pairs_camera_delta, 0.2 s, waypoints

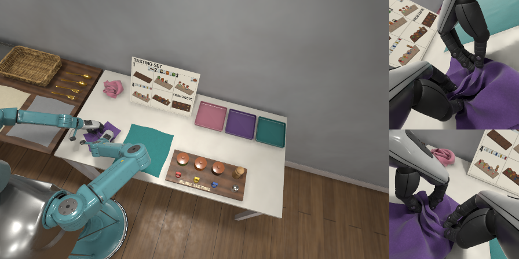R -526 60 1273, -40 29 87, 41 -79 45, 0, tips 17 43 123, 25 53 125, 5 52 124. L -588 17 1299, -9 45 89, -88 38 -28, 0, tips 17 -43 121, 21 -58 125, 4 -57 124. Base. Camera 2051, 10 -45 -89

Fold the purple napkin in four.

R: position x=+1 y=-3 z=-3 rotation rx=-0.2 ry=+0.4 rz=+0.3 thumb thumb_x=+2 thumb_y=+23 thumb_z=-11 index index_x=-5 index_y=-16 index_z=-7 middle middle_x=+0 middle_y=-7 middle_z=-3 | L: position x=+1 y=-5 z=-10 rotation rx=-0.2 ry=+0.3 rz=+0.9 thumb thumb_x=+1 thumb_y=-18 thumb_z=-8 index index_x=-1 index_y=+16 index_z=-6 middle middle_x=+0 middle_y=+6 middle_z=-3 | base forward=+0 left=+0 turn_left=+0.0
